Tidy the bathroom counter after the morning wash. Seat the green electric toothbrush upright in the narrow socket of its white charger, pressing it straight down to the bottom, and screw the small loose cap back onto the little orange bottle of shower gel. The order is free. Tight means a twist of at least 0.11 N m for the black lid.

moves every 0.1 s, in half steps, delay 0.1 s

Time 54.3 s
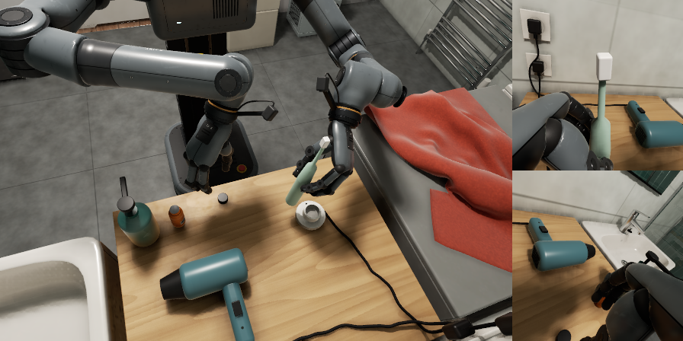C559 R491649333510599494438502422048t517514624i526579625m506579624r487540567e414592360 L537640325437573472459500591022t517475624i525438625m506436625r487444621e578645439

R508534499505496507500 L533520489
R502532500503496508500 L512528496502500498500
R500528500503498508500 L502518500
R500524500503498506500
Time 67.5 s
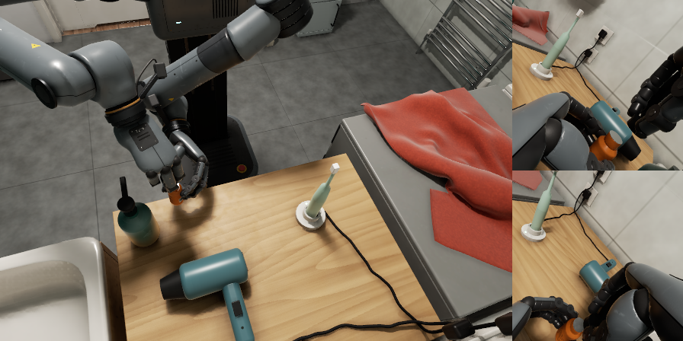C559 R468637326500600500561500421016t517527623i525560624m506561624r486543556e372584383 L470654326471524407405500530025t517478624i525436625m506436624r486439621e521588393

R507508503 L500498502504500499500
R504508501 L500498502504500499500
R504508501 L500498500504500499500
R504510501 L500498500504500499500
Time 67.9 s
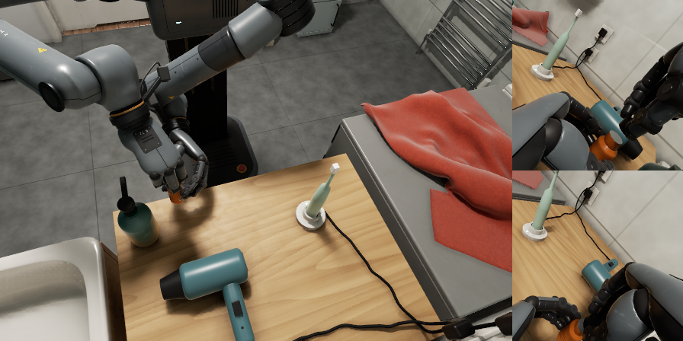C559 R469639327500600500561500421016t517527623i525560624m506561624r486543556e373584382 L470654326471527408405499530025t517478624i525436625m506436624r486439621e522587393

R505510503
R505508503
R502508502
R500510500
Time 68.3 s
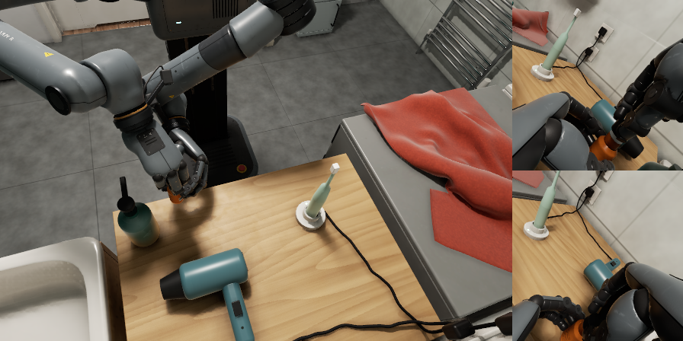C559 R470641327500600500561500421016t517527623i525560624m506561624r486543556e373585381 L470654326471529409405499530025t517478624i525436625m506436624r486439621e522587394

R500510500
R500510500
R500510500
R500510502
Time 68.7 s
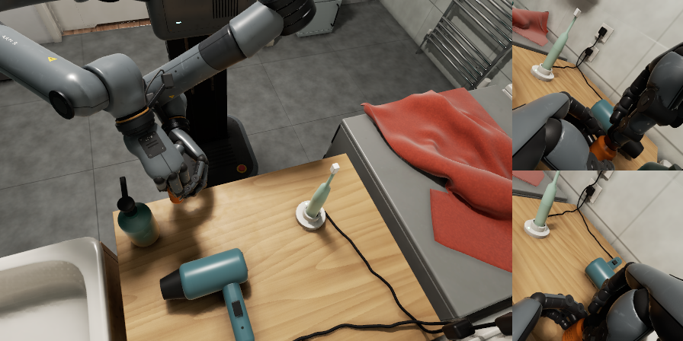C559 R470643327500600500561500421016t517527623i525560624m506561624r486543556e373586381 L470654326471528409405499530025t517478624i525436625m506436624r486439621e522587393

R500510502 L500500502
R500510500
R500510500
R500498500
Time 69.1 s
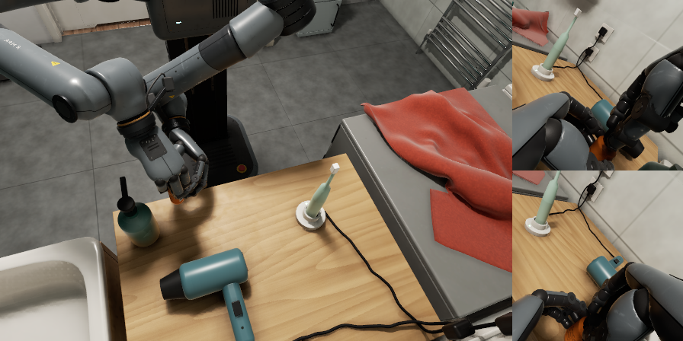C559 R470645327500600500562500421016t517527623i525560624m506561624r486543556e373586381 L470654326471529409405499530025t517478623i525436625m506436624r486439621e522587393

hold
hold
hold
hold
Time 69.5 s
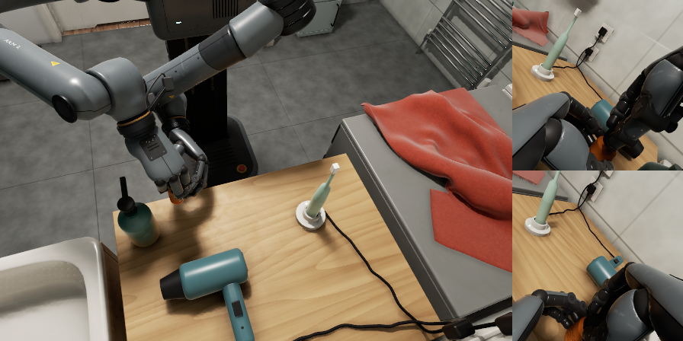C559 R470645327500600500561500421016t517527624i525560624m506561624r486543556e373586381 L470654326471528409405499530025t516478623i525436625m506436624r486440621e522587394

hold
R500500500500520500500t501515496m500490496 Lt501485497i499509498m500503500r500504498
R500500500500542500500t502522493i499492498m500487494r500500501 Lt502478494i499513496m500505499
R502500502498564500500t502524492i499492497 Lt502476494
R502500500498584502500i499491497m500486493 Lt503474493i499515495m500508498
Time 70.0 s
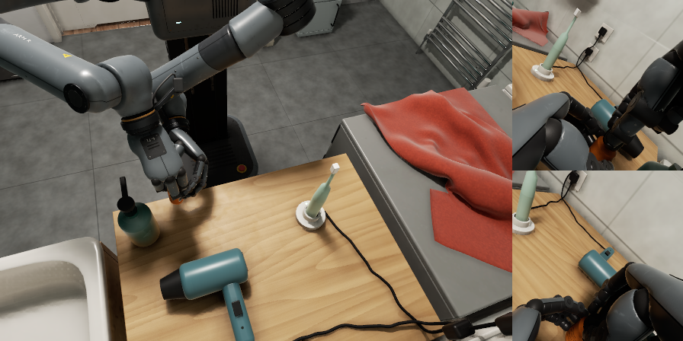C559 R469645327500600501543500410016t517528623i525560624m506561624r486543557e375586380 L470654326471529409405499530025t516477623i525437625m506436625r486440621e522587393

R500500500500592502500
R500500500500592500500 Lr500503499
R500500500498592502500
R500498502498594502500
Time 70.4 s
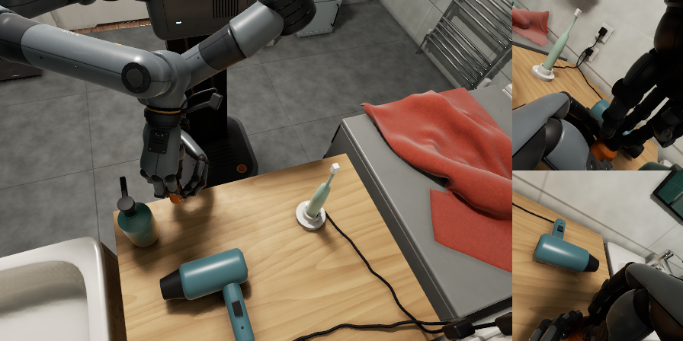C559 R469645326501600500476501403015t517528623i525559624m506561624r486543557e386586371 L470654326471529409405499530024t516477624i525437625m506436625r486440620e522587394

R501500504500594502500e583498464
R501500504502592502500e583472474
R501498504500592502500e583452485
R501498504500592500500e576446494
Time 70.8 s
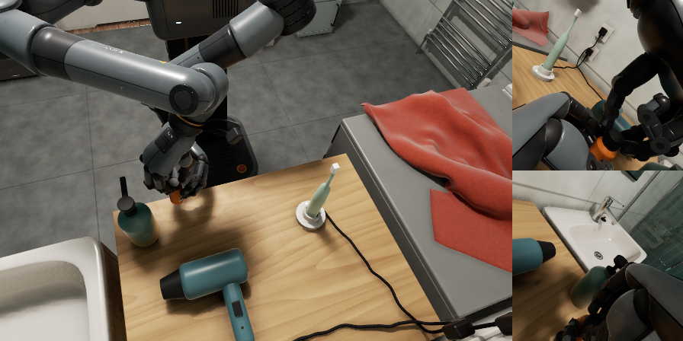C559 R469645326500600499414500450015t517528623i525559624m506561624r486543557e407582363 L470654326471528409404499530024t516477624i525437625m506436626r486440620e522587394

R503496504500592500500e573454498
R500496502500592500500e569462501
R500498502500592498500e558466505
R500498500500592498500t501520493m500485493r500500499e546476507 Lt505475493m500509496r500501500
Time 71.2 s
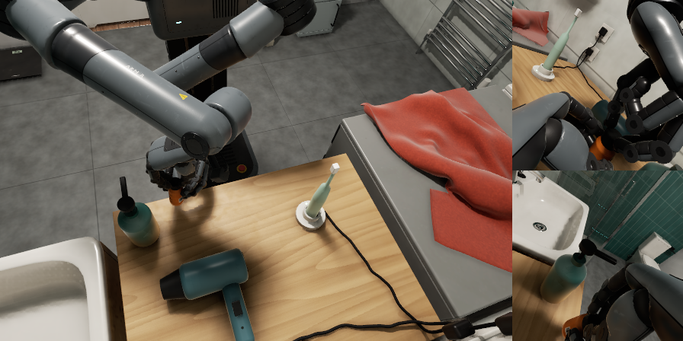C559 R469645327500600500400500509007t517535622i524558624m506559623r486543557e419575363 L470654326471528409405499530024t516476623i525436625m506436626r486442620e522587394

R500500500500592498500i499492497m500489496
R502500500500592498500t503517494i499491497e505526493
R500502500502590498500
R500504502500590498500
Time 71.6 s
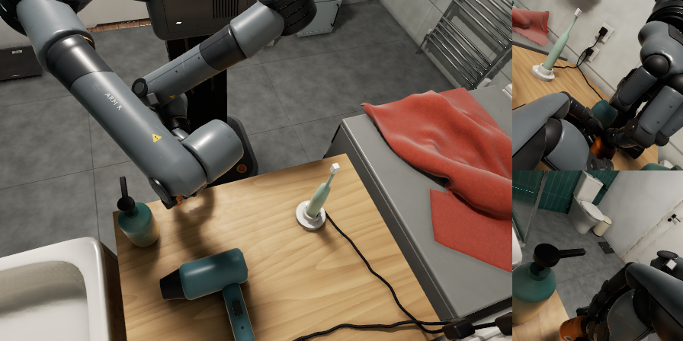C559 R469645327499600499430500572006t516535622i524555623m506560625r486543556e425575363 L470654326471528409404499530024t517476623i525435625m506436626r486443620e523587394

R500504502499592496500
R500504502499592496500 Lt503477493i499518494r500501500
R500504502500592498500e444508503
R500506500502588498500
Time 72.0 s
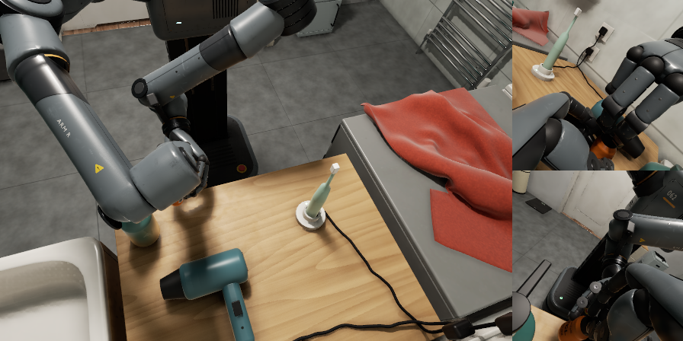C559 R469645327499600499502501600005t516536622i524556624m506560625r486543556e414580362 L470654326471529409405499530024t518476623i525435626m506436626r486443620e522587393

R500506502501576496500
R500506502500562498500
R500504500500554498500
R500504502500546498500
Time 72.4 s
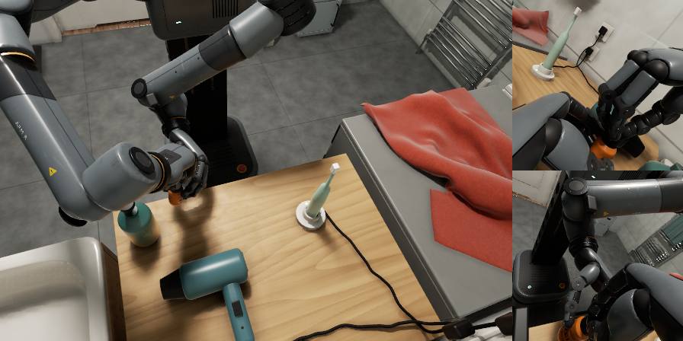C559 R469645327499600500547500588005t516536622i524556624m506560625r486543556e405579364 L470654326471529409405499530024t517476623i525435626m506436626r486443620e522587393

R500506502500532498500
R500506500500522498500
R500506500500516498500
R500506502500514498500
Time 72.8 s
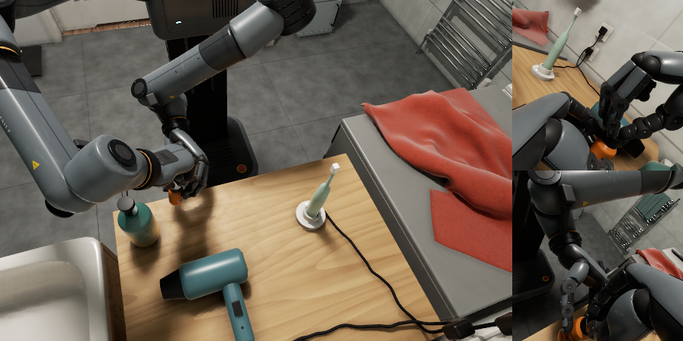C559 R469645327499600500566500575005t516536622i524556624m506560625r486543556e398579367 L470654326471529409405499530024t517476623i525435626m506436626r486442620e522587393

R500506502500514498500
R498506502500514498500
R498506502500516498500
R500506500500516500500
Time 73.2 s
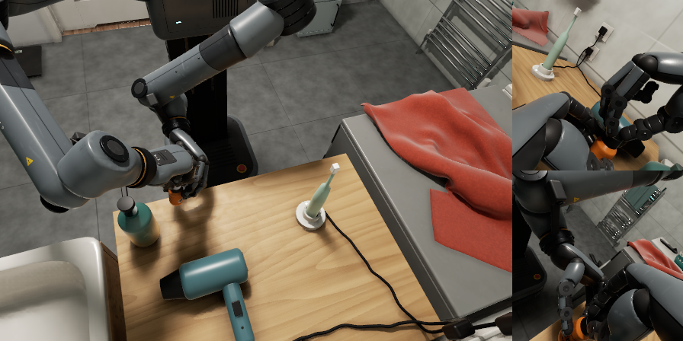C559 R469645327500600501575500567005t515536622i524556624m506560625r486543556e395578368 L470654326471529409405499530024t517476623i525435626m506436626r486442620e522587393

R500506500500514500500
R500500502500496500500 L500500500500500500500
hold
hold
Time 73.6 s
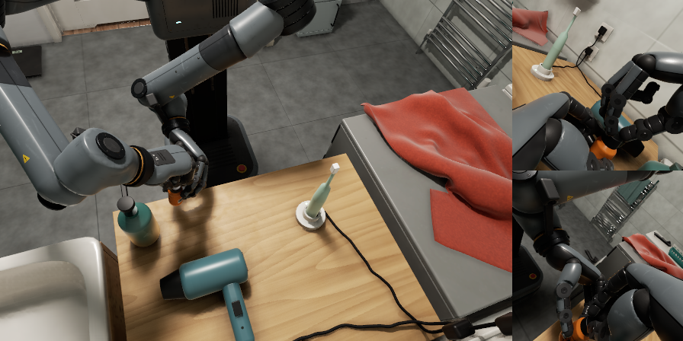C559 R469644327499600501577500564005t515536622i524556624m506560625r486543556e394578369 L470654326471529409405499530024t517476623i525435626m506436626r486442620e522587393

hold
hold
Rt504516494i499493497
R500500500500498498500t503509497i500498498m500494496r500499503
Rt502497500i501507500m500503498r500499505
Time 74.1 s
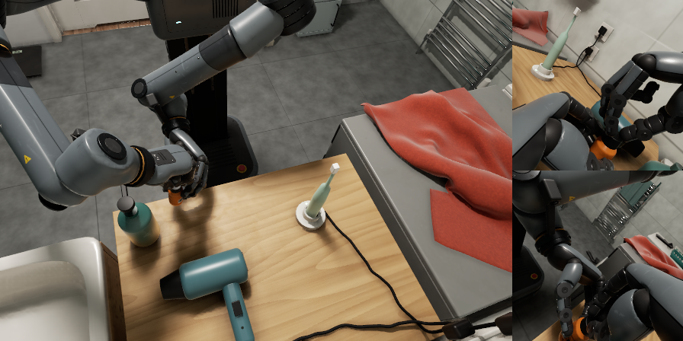C559 R469645328499600501577500564006t515536622i524556624m506560625r486543556e394578368 L470654326471529409405499530024t517476623i525435626m506436626r486442620e522587393

R500500500500498500500t502489502i501513501m500509499r500498509
R500504500500496500500t501487502i501513502m500510500r500498508
R500508500t500486502m500508501r500499505
R500512502t500490501r500500502
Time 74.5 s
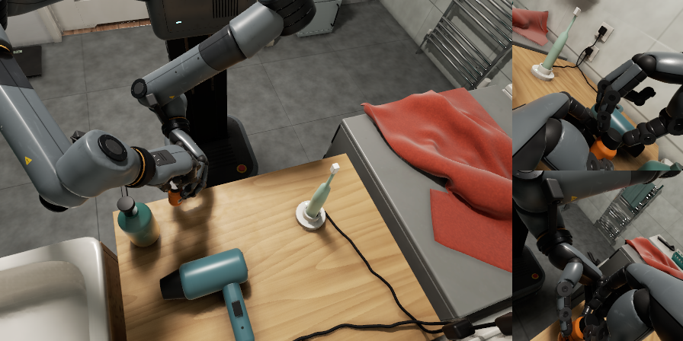C559 R469645327500600501575500566025t517527623i525568625m506568624r487540565e395579368 L470654326471529409405499530024t517476623i525436625m506436625r486443620e522587393

R500512500500498500500t500497500r500500501
Rt500502500
hold
Rm500499500
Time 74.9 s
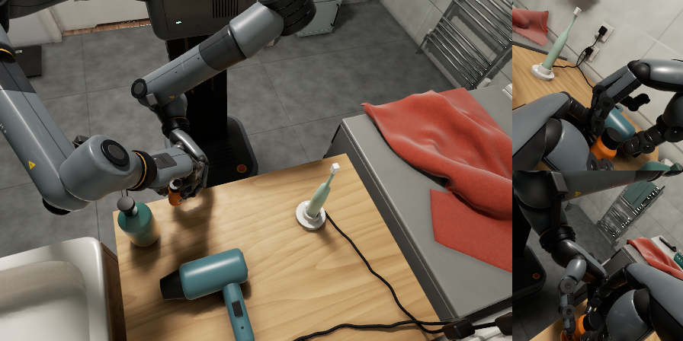C559 R469647327500600501574500567030t517523624i526570625m506570624r487540567e395580368 L470654326471529409405499530024t517476623i525436625m506436625r486443620e522587393

R500500502
Rt500503500i500496500m500498501
R498500502t500505500i499494500m500496501
R496500503i499494499m500495500 Lr500502499
Rt500504500i499493500m500494500
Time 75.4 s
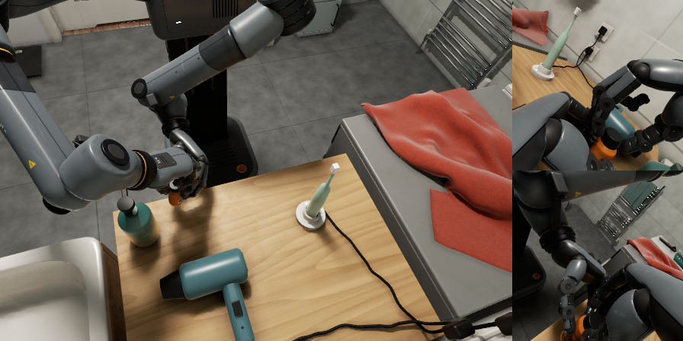C559 R469647328500600501575500567024t517526624i525566625m506567625r487540567e394579368 L470654326471529409405499530024t517476623i525436625m506436625r487443620e522587393

Rt500499500i499494500m500494500
Rm500499500
Rt500506499i500498499m500498499
Rt501517496i500496498m500495497r500500497
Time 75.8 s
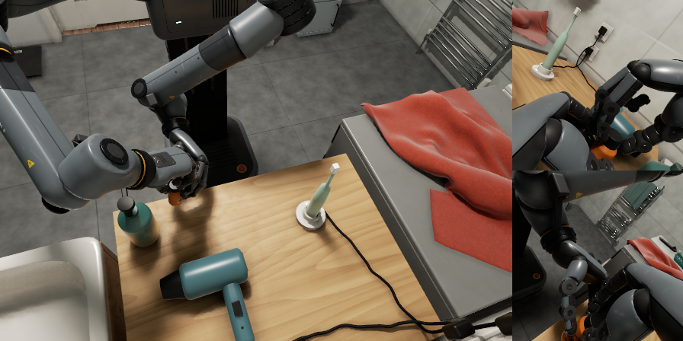C559 R469647328500600501575500567020t517525624i525561625m506563625r487540567e394579368 L470654326471529409405499530024t517477623i525436625m506436625r487443620e522587393

Rt502525492i499492496m500490495
Rt502521494m500491496r500500497
Rt502521494i499490497m500489496r500500497
Ri499490497r500500497
R502500502500502500500t502521493r500500497
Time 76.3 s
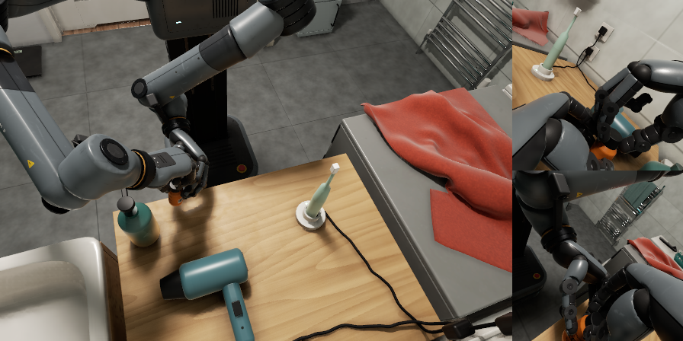C559 R469647328500600501575500567016t517529623i525561624m506563625r487540563e394579368 L470654326471529409405499530024t517477623i525436625m506436625r487443620e522587393

R502500502500512500500m500488495r500500497
R500500500500522500500t502522492
R500500500500528500500t503523492i499489496r500501497
R500500500500532500500m500487495
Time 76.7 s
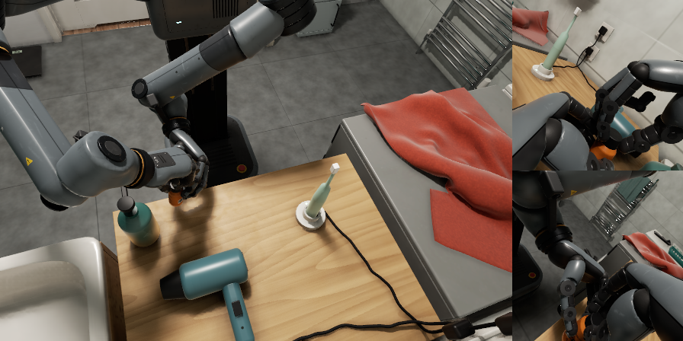C559 R469647328500600501580500560016t516529623i525560624m506563625r487540560e392579369 L470655326471529409405499530024t517476623i525436625m506436625r487443620e522587393

R500500500500532500500
R500500500500532498500r500501499
R500502500500530498500
R500502500500528500500 L500498502
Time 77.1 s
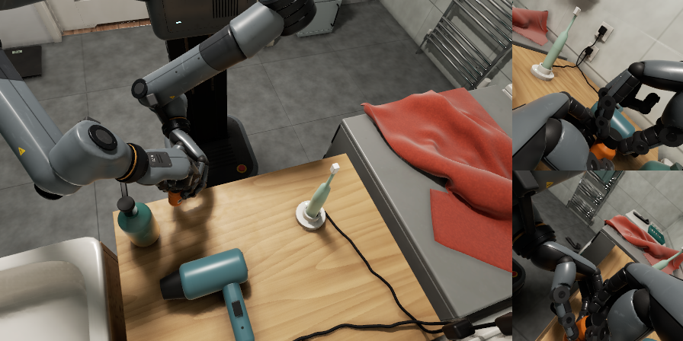C559 R469647328500600501592500539015t514529623i525559624m506564625r487541558e387578372 L470654326471529409405499530024t517476623i525436625m506436625r487443620e522587393

R500500498500526500500t507523492i499491497m500487494r500501499
R502500500500524500500
R500502500500518500500
R500502500500510500500
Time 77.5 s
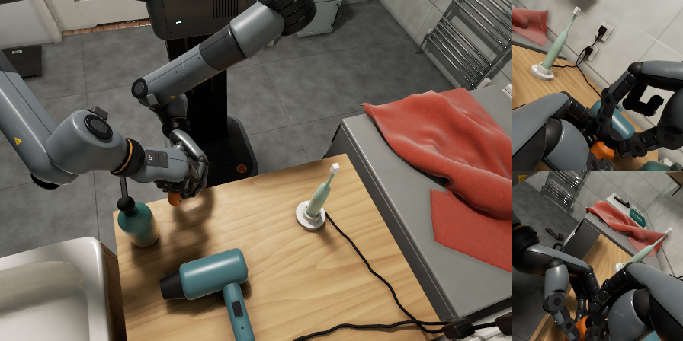C559 R469647328500600501598500520015t514530623i525559624m506564625r486543557e384577375 L470654326471529409405499530024t517476623i525435626m506436625r487443620e523587393

R500502498500508500500
R500500500500508500500
R500500500500508500500
R500500500500508500500t508523492m500486494
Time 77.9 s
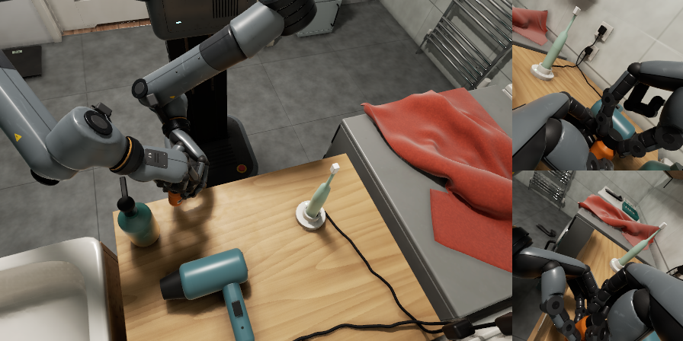C559 R469647328500600501599500514015t514530623i525559624m506564625r486543556e383576376 L470654326471529409405499530024t517476623i525435626m506436625r487443620e523587393

R500502500500506500500
hold
hold
hold
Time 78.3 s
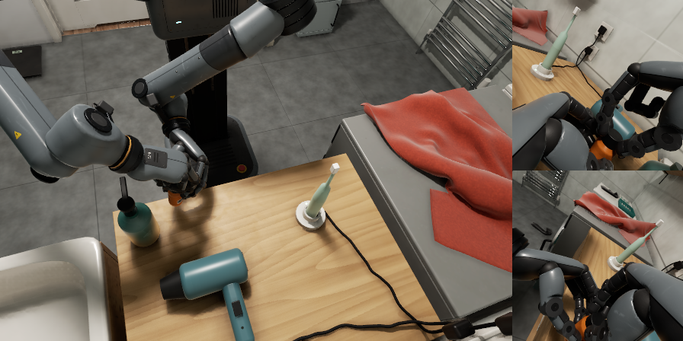C559 R469647328500600501599500510015t515530623i525560624m506564625r486543556e382576377 L470654326471529409405499530024t516476623i525435626m506436625r486443620e523587393

R500500500500502500500t504512497i500495498m500493497
R500500500500504500500t499500500i500499500m500499500
Rt500499500i500501500m500501500
Rt500499500i500502500m500501500
R500498498t501499500i500503500m500502500
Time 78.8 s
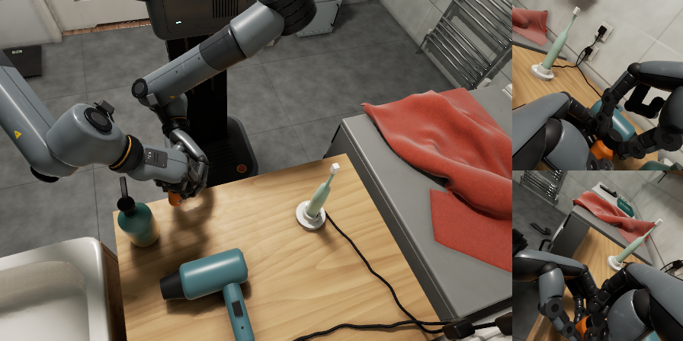C559 R469647328500600501600500509018t514528624i525560624m506565625r486543556e382576377 L470654326471529409405499530024t517476623i525435626m506436625r487443620e523587393

R500494500t501498500i500503500m500502500
R500476500t501492500i501511500m500508499r500499504
R498456502498500500500t501487500i502518499m500512499r500499505e496480511 L500500500
R488442514493500497500t501488500i502518500m500512500r500499505e478474528 L498502490
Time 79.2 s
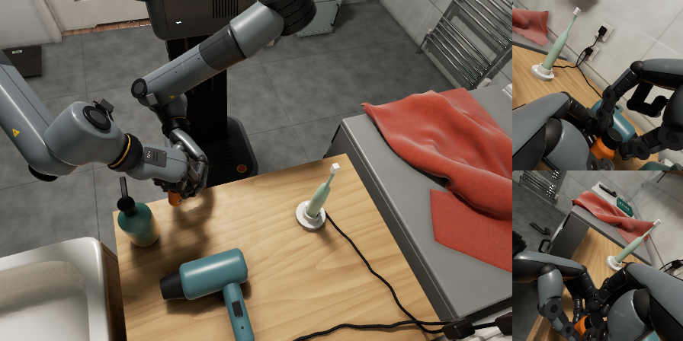C559 R469645328500600501600500509025t515525624i525565625m506569625r486543557e382575377 L470654326471529409405499530023t517476623i525435626m506437625r487443620e522587393

R474434527487500494500i501509500m500507500r500499505 L498506478
R463440534480498491500r500499505 L497510468498500500500
R459450537476498488500 L494514464
R463460534474500488500r500499503 L498522474
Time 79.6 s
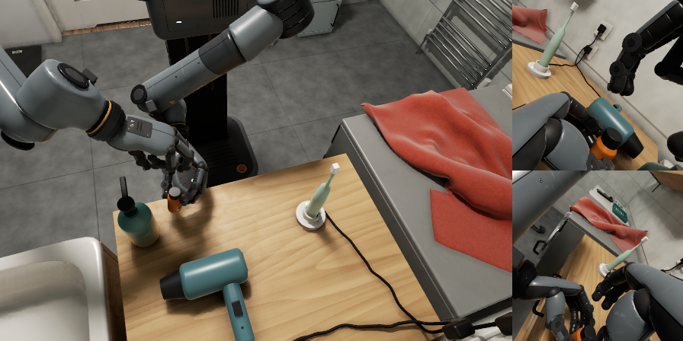C559 R464632332504599491599497509050t516514624i527581624m506580625r487541564e373571387 L470656321471528409405499530023t517476623i525435626m506437625r487443620e521589393

R469468531476500490500 L504528487
R476472526482498491500 L506528497
R481478519487498494500 L504524501
R490488512493500497500 L500516502
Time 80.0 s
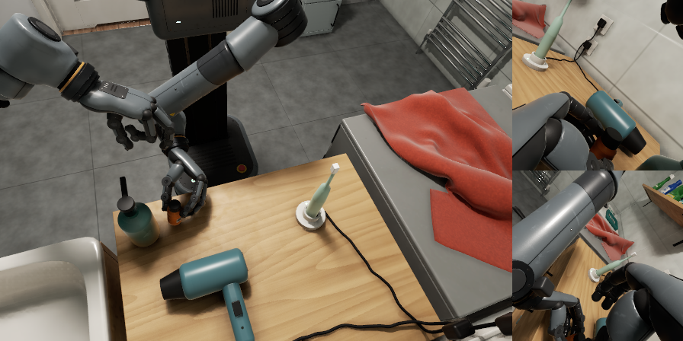C559 R457624338513595473599490511050t516513624i527580624m506580625r487540567e362573402 L470661318471528408405499530023t517476623i525435626m506437625r487443620e519594393

R496496503498500498500 L500510500
L502506500
L502504502500500500500
hold
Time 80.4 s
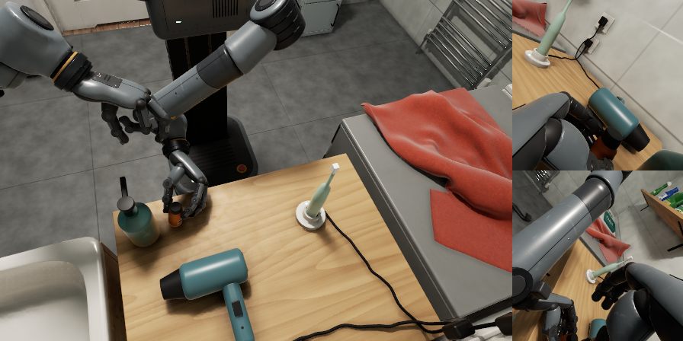C559 R456622339514594469599489512050t516513624i527580624m506580625r487540567e360574405 L470663318471528408405499530023t517476623i525435626m506437625r487444620e519596393

hold
L498502498505500493500t501483496i499514495m500506497
L496502499508500489500t500494499i500505499m500502499r500501500
L496502499508500489500t500501500i500499500m500499500r500499500
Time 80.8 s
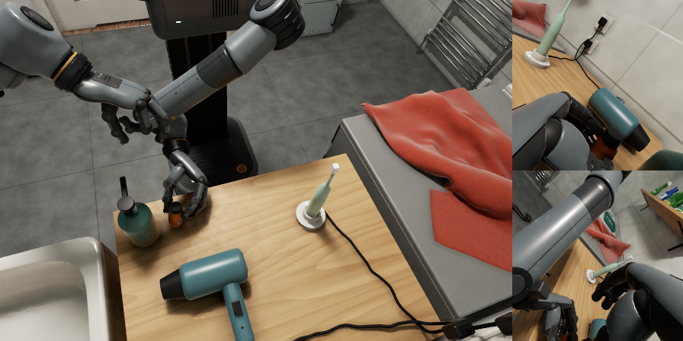C559 R456622339514594469599489512050t516513624i527580624m506580625r487540567e360574405 L470663318472529409405501530024t518477623i525436625m506437625r487444620e518596393

L496502499507500491500i500498500m500498500r500498500
L498500498503500493500t500501500i500497500m500497501r500497500
L500498500t500501500i500497500m500497500r500497500
Lt500505500i501493500m500493500r499492501
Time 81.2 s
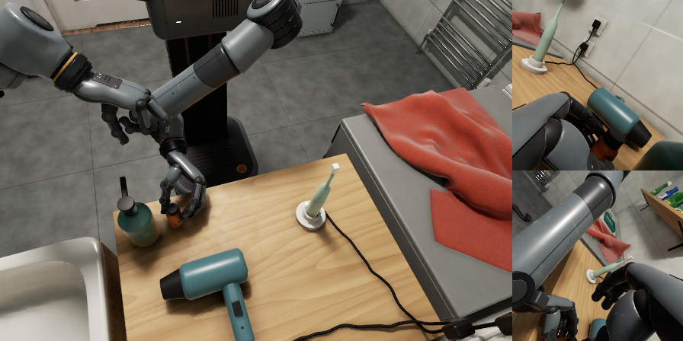C559 R456622339514594469599489512050t516513624i527580624m506580625r487540567e360574405 L469664317474535410405506530028t518479624i525434626m506435625r486443620e517595394

L501498506t499509499i501489499m500488499r498482501
L506494521t499513500i501485499m500484500r498478501
L512488537t499514500i501485499m500484500r498482501
L521480555t500509500m500489500r499486500
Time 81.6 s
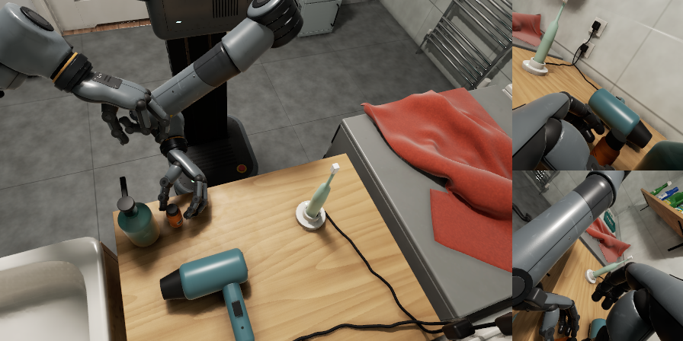C559 R456622339514594469599489512050t516513624i527580624m506580625r487540567e360574405 L470663321474535410405507530052t517489623i527420625m506421625r485423621e519592393

L525476567t500503500
L527472567
L528472558
L524476549
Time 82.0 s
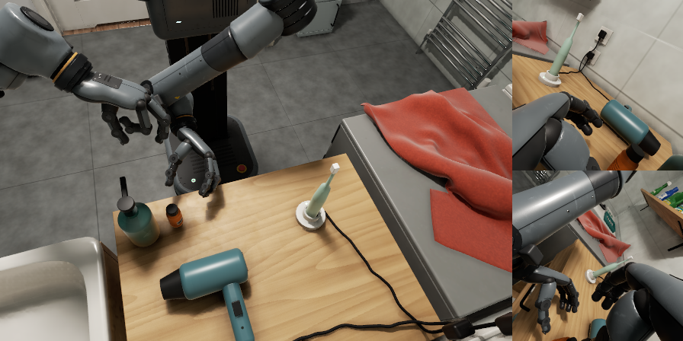C559 R456622339514594469599489512050t516513624i527580624m506580625r487540567e360574405 L476658334474535410405506530065t517494623i527413624m506413625r484413621e525584394

L518480538
L509490521
L503496506
hold
